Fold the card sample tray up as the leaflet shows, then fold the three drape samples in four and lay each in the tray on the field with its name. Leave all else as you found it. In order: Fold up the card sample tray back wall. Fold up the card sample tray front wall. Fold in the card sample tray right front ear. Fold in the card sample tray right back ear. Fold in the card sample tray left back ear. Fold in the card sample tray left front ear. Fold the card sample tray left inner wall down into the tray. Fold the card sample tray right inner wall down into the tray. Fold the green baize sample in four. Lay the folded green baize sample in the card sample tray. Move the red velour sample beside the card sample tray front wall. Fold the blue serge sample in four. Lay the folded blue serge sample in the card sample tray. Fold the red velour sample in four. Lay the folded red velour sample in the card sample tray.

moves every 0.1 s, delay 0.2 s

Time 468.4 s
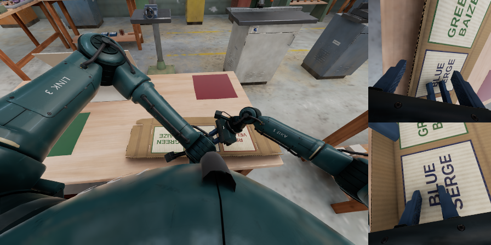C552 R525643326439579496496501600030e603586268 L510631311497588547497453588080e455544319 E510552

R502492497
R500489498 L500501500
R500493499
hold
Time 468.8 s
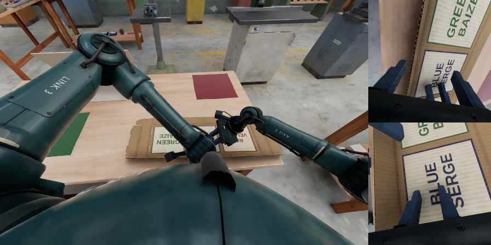C552 R525641325440580496496502600030e604584267 L509631310497588547497453588080e455544318 E510552

hold
hold
R499502505
R497503511501500501500
R496504515501500502500
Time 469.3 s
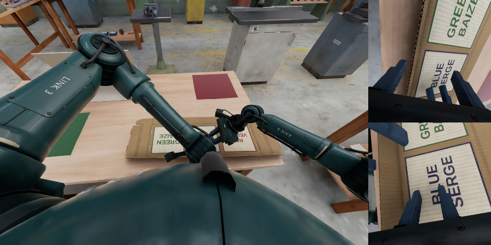C552 R525639325440580496496502600030e604584267 L509631310497588547497453588080e455544318 E510552

R497504514
R499504509500500501500
R500503503
R500503500
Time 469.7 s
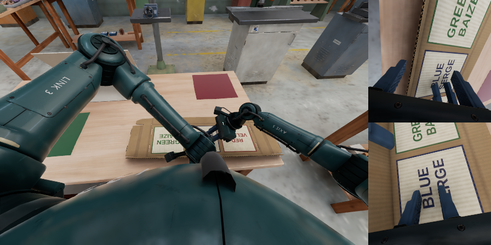C552 R524641330439579497496501600030e601585270 L509631310497588547497453588080e455544318 E510552

R500503500
hold
hold
hold
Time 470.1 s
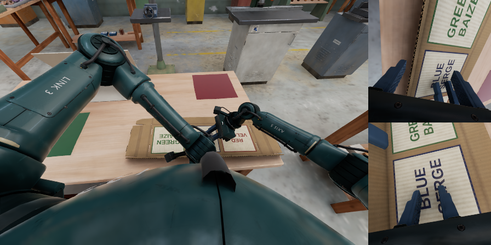C552 R524642331438579497496501600030e600585270 L509631310497588547497453588080e455544318 E510552

R500502500
R500505500
R500507500
R500508500
R500511500
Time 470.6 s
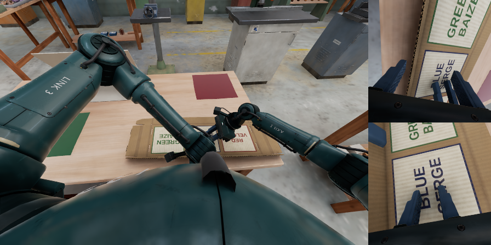C552 R524643331438579497496501600030e600585270 L509631310497588547497453588080e455544318 E510552

R500514500
R500516500
R500517500
R500518500
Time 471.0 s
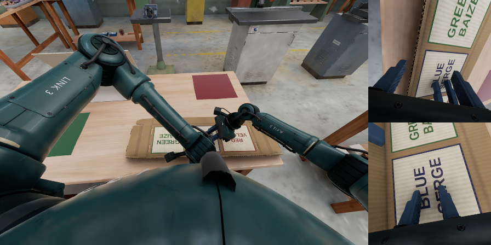C552 R524643332437578497496501600030e599586271 L509631311497588547497453588080e455544319 E510552

hold
hold
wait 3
L499501508500500500500
L498501514501501500500
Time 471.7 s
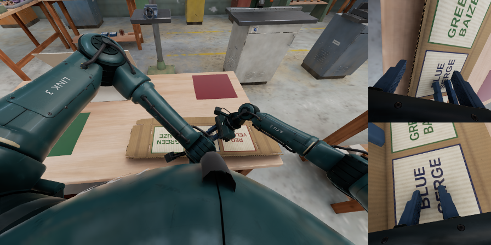C552 R524643332437577497496501600030e599586271 L509631311497588547497453588080e455544319 E510552

L498500516
L499499512500500500500
R500519497 L499498512
L499499513
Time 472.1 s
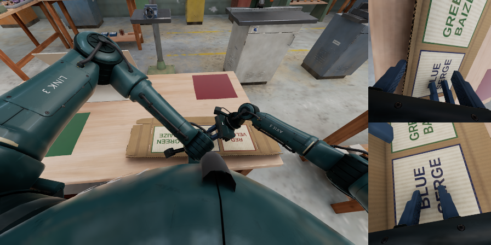C552 R524643332437578497496501600030e599586271 L509631314497588548498452588081e453543319 E510552

L500500514
L500501514
L500502515
L500504515
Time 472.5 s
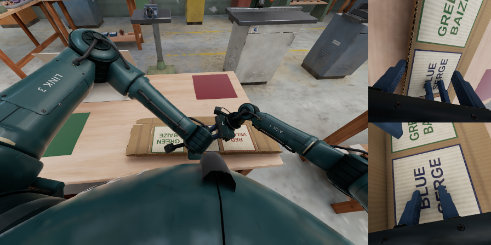C552 R524643332437577497496500600030e599586271 L509630318497588547498453588081e452542320 E510552

L500505516
L499506516
L499506516
L499508515
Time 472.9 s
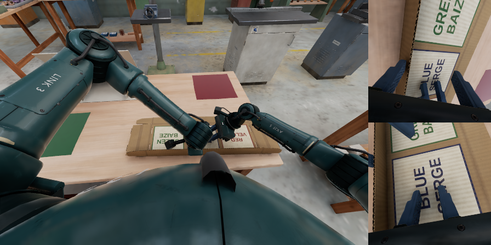C552 R524643332437577497496500600030e599586271 L509631321497588547498453588081e450542320 E510552

L499509515
L498510514
R500520497 L498511512
L498511511
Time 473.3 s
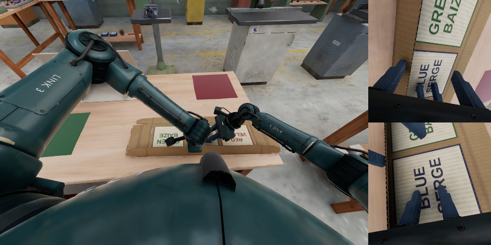C552 R524643333437577497496500600030e599586272 L509632324498589546498454589081e450543320 E510552

L498510509
hold
hold
hold
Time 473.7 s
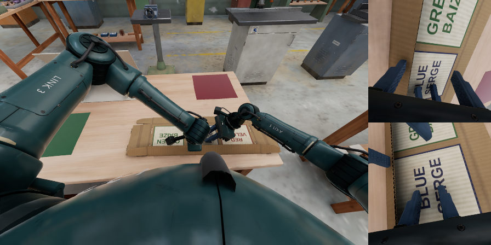C552 R524643333437577497496500600030e599586272 L509634326498589546498454589080e449544320 E510552

hold
hold
hold
hold
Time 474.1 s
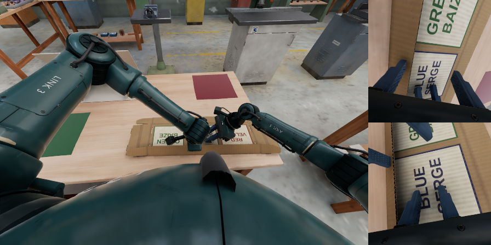C552 R524643333437577497496500600030e599586272 L509634326498589546498454589080e449544320 E510552

hold
hold
hold
hold
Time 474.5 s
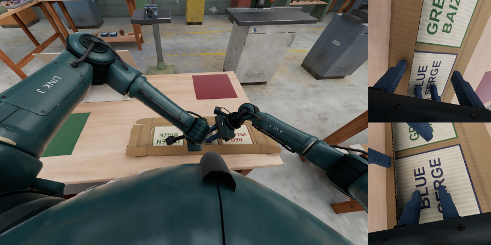C552 R524643333437577497496500600030e599586272 L509634326498589546498454589080e449544320 E510552

hold
L498509508
L498510508
L498510508
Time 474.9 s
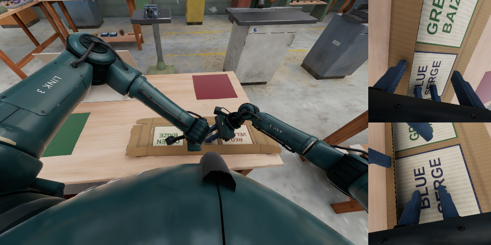C552 R524643333437577497496500600030e599586272 L509634326498589546498454589080e449544320 E510552

hold
hold
hold
hold
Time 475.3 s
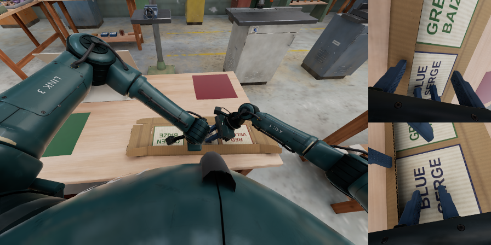C552 R524643333437577497496500600030e599586272 L509634326498589546498454589080e449544320 E510552

hold
hold
hold
hold
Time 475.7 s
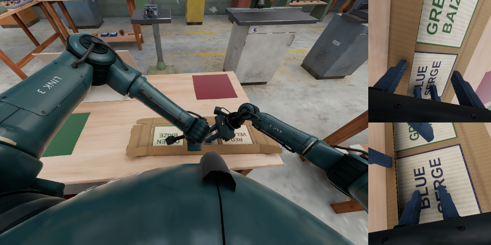C552 R524643333437577497496500600030e599586272 L509634326498589546498454589080e449544320 E510552

L499502504e504497500
L499496500
L499492495
L500491492
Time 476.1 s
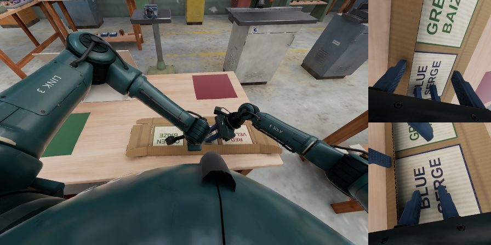C552 R524643332437577497496500600030e599586271 L509633326498589546498454589081e449544320 E510552

L500493490
L500495489
L500495490
L500494493
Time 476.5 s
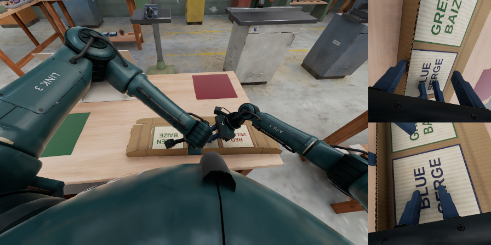C552 R524643332437577497496501600030e599586271 L509630321497588548498452588080e450541320 E510552

L500492498
L500490502
L500493503
hold
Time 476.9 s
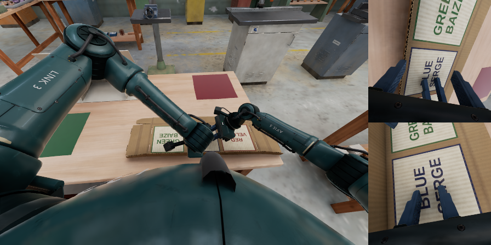C552 R524643332437577497496501600030e599586271 L509626318497588548498452588080e451540320 E510552

hold
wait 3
L500502503
hold
hold
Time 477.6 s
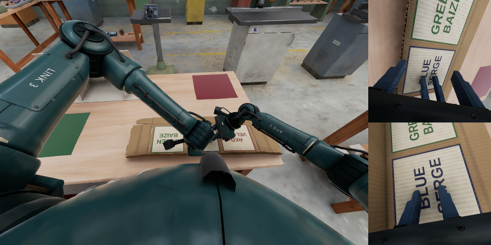C552 R524643332437577497496501600030e599586271 L509625318497588548498452588080e450539320 E510552

hold
L500505494
L500509488499500500500
L500513491
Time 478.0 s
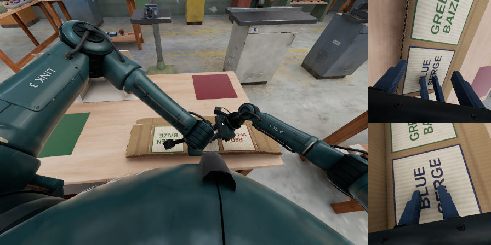C552 R524643332437577497496501600030e599586271 L508625318497588548498452587080e450539320 E510552

L500514500e504505500
L500512508
L501506515499501500500
L500504517497501500500
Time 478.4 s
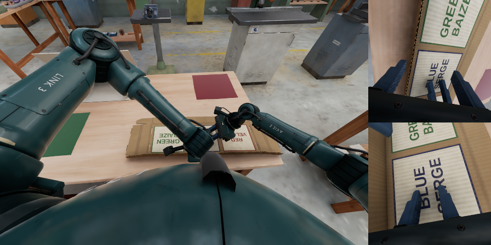C552 R524643332437577497496501600030e599586271 L508630315497588548498452588080e452542320 E510552

L500504517495500500500
L500506518494500500500
L500507518494500499500
L499509518494500499500
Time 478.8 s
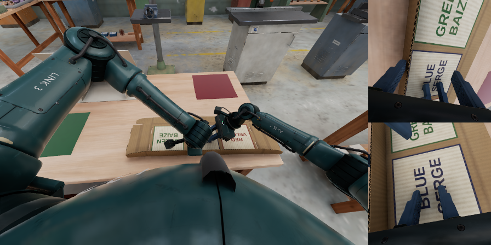C552 R524643332437577497496500600030e599586271 L509631320497590543498457590081e450542320 E510552

L499510518494499500500
L500512517494499500500
L500513516495500500500
L500514515495500500500
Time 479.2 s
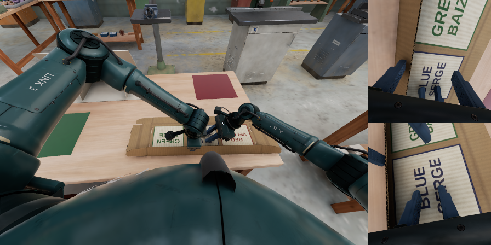C552 R524643332437577497496500600030e599586272 L508634325498595533498467595081e446542320 E510552

L500515513496500500500
L500517513
L500518512502499500500
R500521497 L500518512
